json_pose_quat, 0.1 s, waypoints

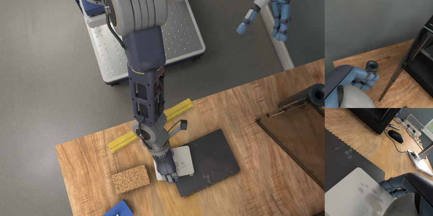R 813 -103 25, 6 16 -99, 99 -13 4, 81, tips 13 -11 103, 17 90 104, 3 89 105, -10 89 102. L 617 139 415, 73 -43 -53, -27 -89 35, 81, tips 13 10 103, 18 -89 104, 3 -89 105, -11 -90 102. Camera 787 -130 953, -16 6 -99, 32 95 0
{"right": {"position": [0.813, -0.103, 0.025], "rotation": [0.039, -0.747, -0.659, -0.075], "gripper": 0.081, "thumb": [0.013, -0.011, 0.103], "index": [0.017, 0.090, 0.104], "middle": [0.003, 0.089, 0.105], "ring": [-0.010, 0.089, 0.102]}, "left": {"position": [0.617, 0.139, 0.415], "rotation": [0.225, 0.873, -0.045, 0.431], "gripper": 0.081, "thumb": [0.013, 0.010, 0.103], "index": [0.018, -0.089, 0.104], "middle": [0.003, -0.089, 0.105], "ring": [-0.011, -0.090, 0.102]}}

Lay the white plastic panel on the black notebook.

{"right": {"position": [0.814, -0.102, 0.041], "rotation": [0.040, -0.744, -0.662, -0.074], "gripper": 0.072, "thumb": [0.011, 0.013, 0.107], "index": [0.017, 0.076, 0.107], "middle": [0.003, 0.079, 0.106], "ring": [-0.010, 0.085, 0.103]}, "left": {"rotation": [0.225, 0.872, -0.046, 0.431]}}
